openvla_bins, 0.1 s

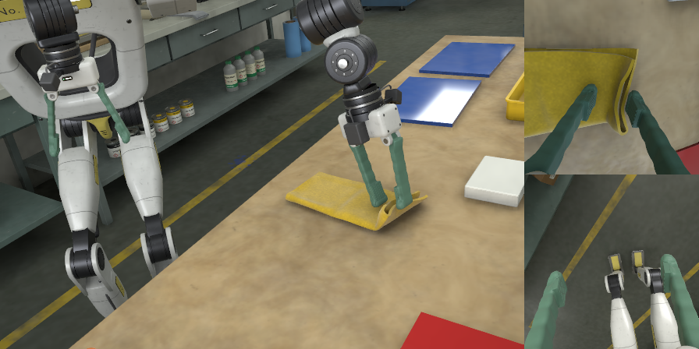R -340 -63 1044, 13 88 47, -98 20 -10, 124. L 223 40 917, 32 92 24, 57 2 -82, 40. Camera 1349, -13 -88 -47

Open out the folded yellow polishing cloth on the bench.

128 128 128 128 128 128 255 125 120 129 130 135 131 82
